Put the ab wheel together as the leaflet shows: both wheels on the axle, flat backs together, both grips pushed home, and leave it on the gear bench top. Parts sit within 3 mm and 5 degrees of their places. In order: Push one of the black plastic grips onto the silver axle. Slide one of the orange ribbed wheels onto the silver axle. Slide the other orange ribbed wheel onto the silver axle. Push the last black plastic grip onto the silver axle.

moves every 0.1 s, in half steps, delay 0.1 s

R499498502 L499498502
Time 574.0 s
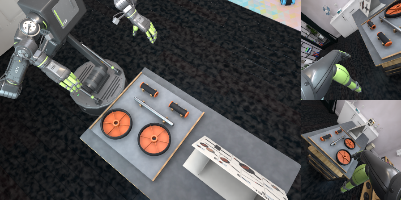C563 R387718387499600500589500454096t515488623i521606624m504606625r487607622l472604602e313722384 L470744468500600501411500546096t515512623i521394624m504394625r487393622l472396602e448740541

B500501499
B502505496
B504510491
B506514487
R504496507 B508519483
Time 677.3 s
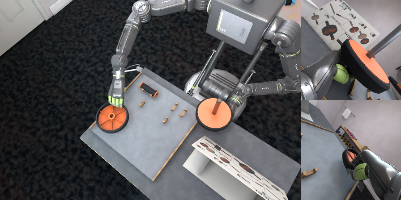C563 R439766378489593466495465406001t518540623i516559625m505553626r488552620l473562609e471714485 L554772355403518481481503598026t515474624i520434625m503434625r487434622l472437609e668777404

Rt498528486r500498499
R502496501
hold
R504492501499500502500
R506488500t496528486
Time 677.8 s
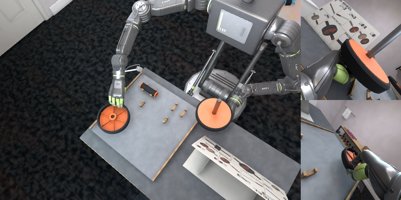C563 R440765378489593466495465407002t518540623i517559626m506553626r487553620l473562609e471714485 L554772355403518481481503598026t515474624i520434625m503434625r487434621l472437609e668777404

R513482501498498500500
R519478501498496500500
R525470500498494500500
R529464499500492502500 Lt500468488m501511496
R532460498500492502500t495528486i503477489
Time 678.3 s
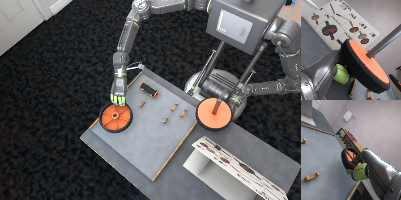C563 R444760378490593465499465406002t517540623i517559626m506554626r487553621l473562609e470711487 L554772355403518481481503598026t515474624i520434625m504434625r487434622l472437609e668777404

R536456497498492500500e500472508
R539456498498490500500
R538454497500490500500t494528486i501478490m498486492r501496498
R539456498500492500500
R541456498499492502500
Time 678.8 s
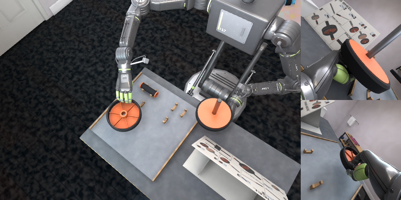C563 R454749377493593465506465407002t516538624i520558626m501553626r487555621l473562609e470704489 L554772355403518481481503598026t515474624i520434625m504434625r487434622l472437609e668777404

R541458498499490502500i499480491m504488493
R541460498500490500500
R541460498500492500500
R541460498498492500500i504477489m503487492e502478501
R541460500498490500500e502480501
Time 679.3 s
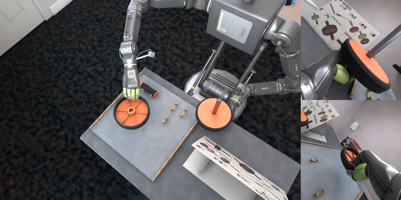C563 R464739376495593464514465407002t515539624i516558625m501553626r487554621l473562609e471699490 L554772355403518481481503598026t515475624i520434625m504434625r487434622l472437609e668777404

R541462500498490500500e502484501
R542464502498490500500t495528486i502478490e502484500
R542464502500490500500
R542464502500490500500
R543460499498490500500
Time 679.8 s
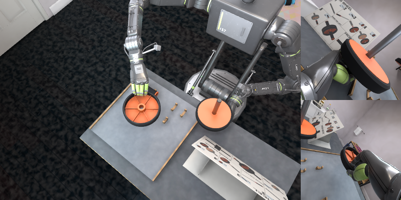C563 R475730376498593464523465409002t514539624i516558625m501553625r487554621l473562609e471694490 L554772355403518481481503598026t515475624i520434625m504434625r487434622l472437609e668777404

R544460501499490502500i504477489
R544458501499490502500
R546458503498490500500
R546460503500490500500t495528486i502479490m504487492
R546462503500488500500
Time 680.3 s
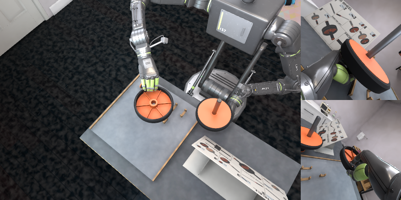C563 R486720376500593464531465412003t514538624i519558625m501553625r487554621l473562609e473690489 L554772355403518481481503598026t515474624i520434625m504434625r487434622l472437609e668777404

R546464503500488500500i501480491
R546466503498490500500t495530486i498486494e507480494
R547466505498490500500t497532486i496491497
R549468506498490500500t499534485i495498499
R549470504500490500500i497491496
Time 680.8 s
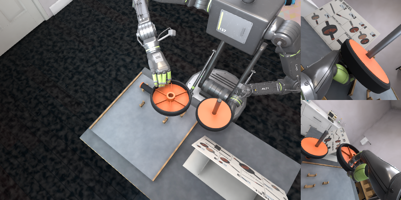C563 R499712377503593464540466415004t511537624i522557626m501554626r487557622l473562609e474686487 L554772355403517481481503598026t515475624i521434625m504434625r487434622l472437609e668777404

R548474502500490500500t500530487i498484493m504485492r501492496
R550480502498490500500t499528487i498479491m504484491
R550484502498490500500
R550486504498490500500i499482492m498486492
R550492504500490500500r501493497e508486490
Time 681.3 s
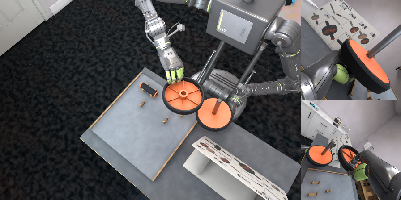C563 R512707377506593464548466419003t512536624i520556625m508553626r487556621l473562609e476683484 L554772355403517481481503598026t515475624i521434625m504434625r487434622l472437609e668777404

R550496504500492500500t500531485i500485493r501494497
R552496501498492500500i498486494
R554496501498492500500
R556498502498492499500t501531486
R558500502500494498500
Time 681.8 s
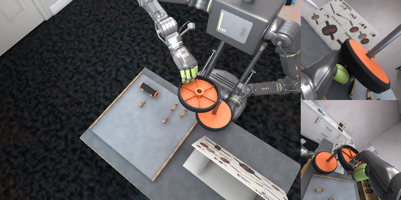C563 R526707377509593465554466423003t512537624i521556625m507553626r487556621l473562609e478679480 L554772355403517481481503598026t515475624i521434625m504434625r487434622l472437609e668777404

R556502502500494500500
R556504502498492500500t502531486i499485493m498486492e514480482
R554504503498492500500e514482482
R552502503498494500500e514484482
R546506501498494500500t503531486i499486494m496485491r501493497e514488482
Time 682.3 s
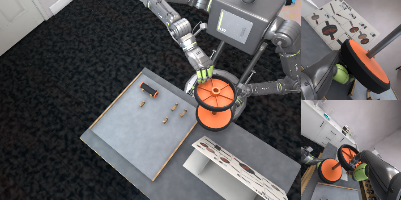C563 R540709377510593466559467427003t513536624i521556625m509553626r487556621l473562609e481675475 L554772355403517481481503598026t515475624i521434625m504434625r487434622l472437609e668777404

R539510500e512490483
R531512500500498498500e509494485
R525512500
R517510502
R511504501498498500500t504531486
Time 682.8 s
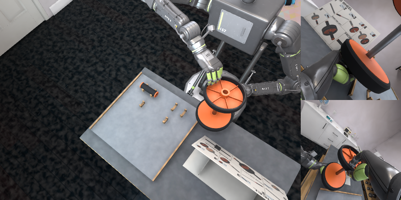C563 R548713377511593466561466428003t513536624i521556625m508553625r487556621l473562609e484673471 L554772355403517481481503598026t515475624i521434625m504434625r487434622l472437609e668777404

hold
Rm497484490r501493496
hold
hold
Rt505531486i499484493m500488493r501495498
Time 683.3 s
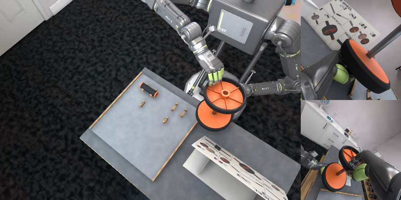C563 R549713377511593466561467429003t514536624i521557625m504552625r487554620l473562609e484673471 L554772355403517481481503598026t515475624i521434625m504434625r487434622l472437609e668777404

R500498500500500498500
R498498499501500498500
R493498498501500498500
R491498498503500497500m501489494
R489498497503500497500
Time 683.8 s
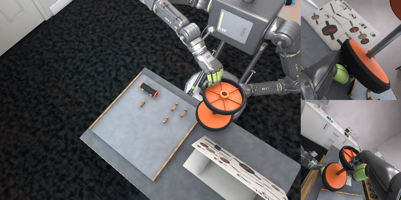C563 R548713376513594468561467428003t514536624i521557625m503552625r488554620l473562609e483675470 L554772355403517481481503598026t515475624i521434625m504434625r487434622l472437609e668777404

R488498495503500497500
R488498493505500495500m503491495
R488498493505500495500
R490498492503500497500
R493498496501500498500m502489494
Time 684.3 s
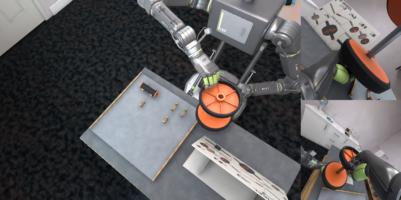C563 R544714374516595473560469426003t515537624i521558626m503553625r488554620l473562609e482679468 L554772355403517481481503598026t515475624i521434625m504434625r487434622l472437609e668777404

R493498498501500498500
hold
R498498500i499482492m501488493
hold
hold
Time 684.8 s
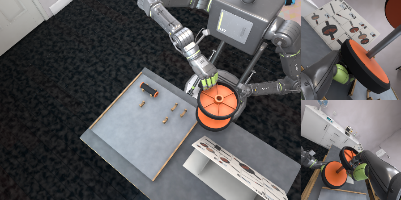C563 R543714373517595474559469426003t516537624i522558626m505553625r488554620l473562609e482680467 L554772355403517481481503598026t515475624i521434625m504434625r487434622l472437609e668777404

hold
Rm500487492
hold
hold
Rm501489493
hold
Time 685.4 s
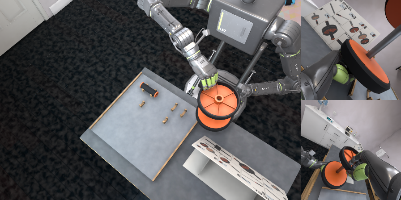C563 R543714373517595474559469426003t516537624i522558626m503552625r488554620l473562609e482680467 L554772355403517481481503598026t515475624i521434625m504434625r487434622l472437609e668777404

hold
Rt503530486m503490494
hold
hold
hold
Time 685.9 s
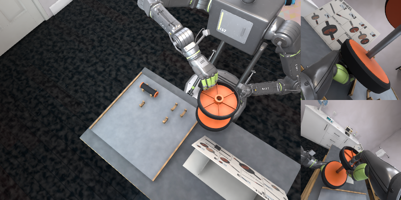C563 R543714373517595474559469426003t516537624i522558626m503553625r488554620l473562609e482680467 L554772355403517481481503598026t515475624i521434625m504434625r487434622l472437609e668777404

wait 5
Rt502530486m502488493
hold
hold
hold
hold
R501496504
hold
R503496505
R505496505
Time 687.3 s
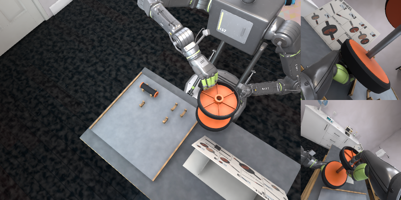C563 R543714373517595474559469426003t515537624i522558626m501552625r488553620l473562609e482680468 L554772355403517481481503598026t515475624i521434625m504434625r487434622l472437609e668777404

R506496507
R508496508
R508496508
hold
R503498503
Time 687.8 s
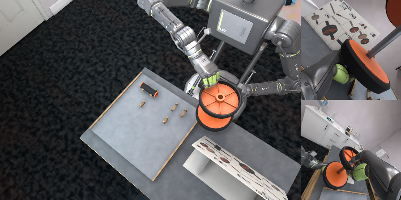C563 R545714375517595474559469426003t515537624i522558626m501552625r488553620l473562609e482679468 L554772355403517481481503598026t515475624i521434625m504434625r487434622l472437609e668777404

R503498503
Rt501530486i498481491
hold
hold
Ri496483492m504488493
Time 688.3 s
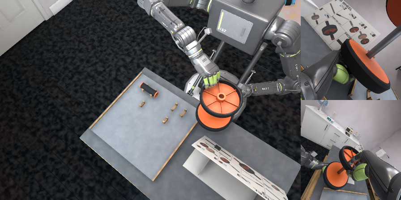C563 R545714375517595474559469426003t515536624i525556625m501552625r488554620l473562609e482679468 L554772355403517481481503598026t515475624i521434625m504434625r487434622l472437609e668777404

R500498502
R500500502
R500502502
R500502502
R501502504
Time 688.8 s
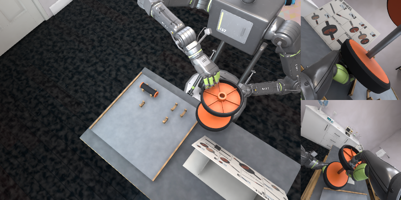C563 R545715375517595474559469426003t516536624i523556625m509552625r488554620l473562609e482679468 L554772355403517481481503598026t515475624i521434625m504434625r487434622l472437609e668777404

R501502504
R499500502
R499500502
R500502502e502494501
R500506502
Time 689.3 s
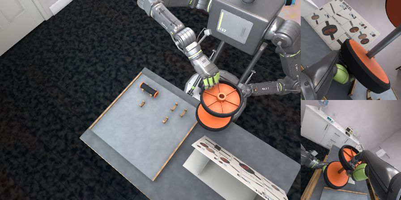C563 R545716375517595474559469426003t516536624i523556625m509552625r488554620l473562609e482679468 L554772355403517481481503598026t515475624i521434625m504434625r487434622l472437609e668777404

R502506501
R500506502t502531486
R500506502
R500508502
R500510502
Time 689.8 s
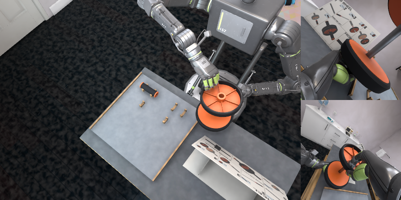C563 R545718375517595473559469426003t516536625i523556625m508552624r488553620l473562609e482679468 L554772355403517481481503598026t515474624i521434625m504434625r487434622l472437609e668777404

R501510504
R499510504
R500510502
R500510502t502532485m497488494
R500508502500500500500
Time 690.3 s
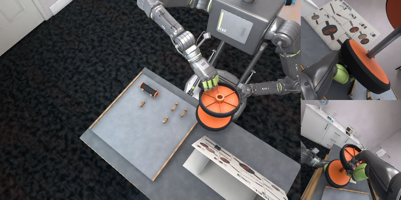C563 R545721375517595474559469426003t517536625i523556625m508552624r488552619l473562609e482681468 L554772355403517481481503598026t515475624i521434625m504434625r487434622l472437609e668777404

R500508502
R500496502 L500496502
hold
hold
Rm497487492
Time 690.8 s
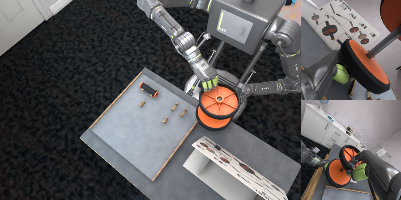C563 R545722375517595474559469426003t517536624i523556625m508552625r488552619l473562609e482681468 L554772355403518481481503598025t515475624i520434625m504434625r487434622l472437609e668777404

hold
R501498504m498488493
Rm502492496
R500496502502500501500
R500494500509500502500
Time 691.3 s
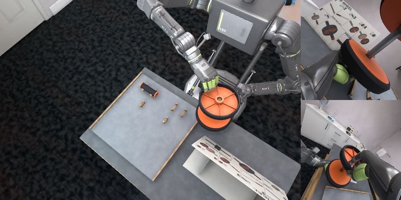C563 R545722375516595474559470426003t516536624i522557625m502552625r488552619l473562609e482681467 L554772355403518481481503598026t515475624i520434625m504434625r487434622l472437609e668777404

R502494500511500503500m502491495
R502496500512500505500
R502496501510500506500t502531486i497482492m501489494
R502496501509500504500
R501500504
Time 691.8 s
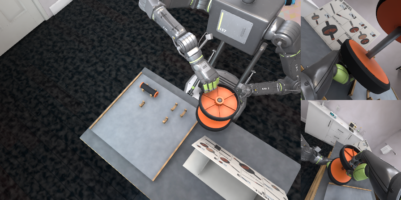C563 R546722375512598484561480423003t516537624i519557625m504552625r488553620l473562609e485679463 L554772355403518481481503598026t515475624i520434625m504434625r487434622l472437609e668777404

R499502502i502481492
R499506502
R500506502t501530486
R503508503t498531486i496483493
R503508503500500500500t497532485i494485493m501491494
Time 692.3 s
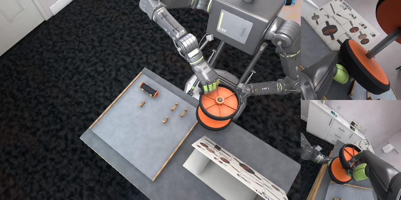C563 R546723375512598486560481423003t519536625i526555625m503551625r488552619l473562609e485679463 L554772355403518481481503598025t514475624i520435625m504434625r487434622l472437609e668777404

R501510504
R500510502
R500508502i499482492
R501508504
R501508504500500500500
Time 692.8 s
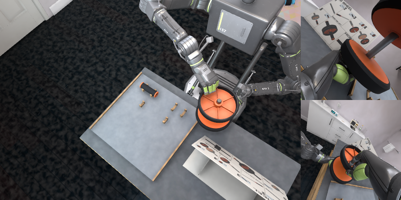C563 R546726375512598486560482422003t517537624i522557625m502552624r488552619l473562609e484681463 L554772355403518481481503598025t514475624i520435625m504434625r487434622l472437609e668777404

R501508504
R501510504t497531486i496483492m503490495
R499510502
R499508502e502498500
R499506502i499481492m500489494
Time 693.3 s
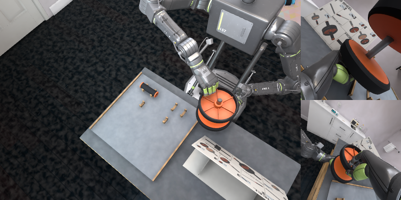C563 R546730375512598487560482422003t517537625i521557625m505552625r488553619l473562609e484681462 L554772355403518481481503598025t514475624i520435625m504434625r487434622l472437609e668777404

R500506502
R500508502
R501510504t497532485i495484492
R499510504
R499510504
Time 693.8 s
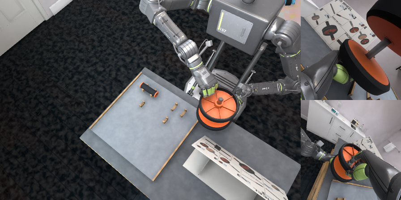C563 R546732375512598486560482422003t517535625i524555625m502551624r488552619l473562609e484682462 L554772355403518481481503598025t514475624i520435625m504434625r487434622l472437609e668777404

R500496502 L500496502
Lt502468489i500518494r500505498
Rt497533484r501498499
hold
L501496504
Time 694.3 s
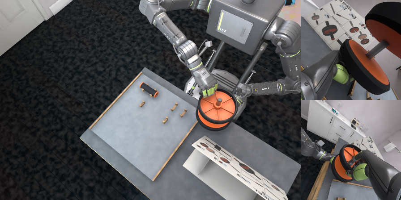C563 R546733375512598487560482422003t517536625i523556625m501551625r488553619l473562609e484682462 L554772355403518481481503598026t514475624i521435625m504434625r487435621l472437609e668777404

Rt496532485i497483492r500498499
Lt503467488
Rt495528487i497484493
Rt495523491i497487495m504491495r501498499
R499496504500500500500t495520492i498489495r501499500
